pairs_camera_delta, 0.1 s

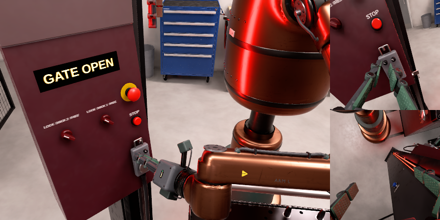R -30 -300 855, 0 84 55, -12 54 -83, 138. L -62 142 722, -59 -13 80, 73 33 59, 22. Camera 1523, 0 -84 -54

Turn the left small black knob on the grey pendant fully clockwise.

R: position x=+0 y=+0 z=+0 rotation rx=+0.0 ry=+0.0 rz=-0.1 | L: position x=-7 y=-2 z=+10 rotation rx=-0.1 ry=-0.1 rz=+0.0
